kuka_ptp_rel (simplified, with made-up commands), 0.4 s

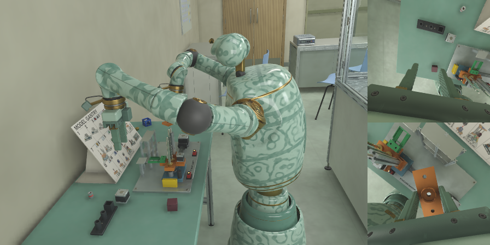R joints 127 30 -94 122 -104 92 12, 421 -52 203, 13 17 -98, 79 -61 1, 44. L joints 147 59 -114 90 -117 131 -19, 504 386 297, 1 0 -100, 0 -100 0, 46. Torso joints 214. Base. Camera 142 1220 704, 17 -91 -37, -99 -15 -8

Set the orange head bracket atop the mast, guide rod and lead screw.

R: PTP_REL {A1 3.43, A2 -14.07, A3 6.68, A4 -8.89, A5 7.68, A6 2.15, A7 -14.52}
R: GRIP(34.2)
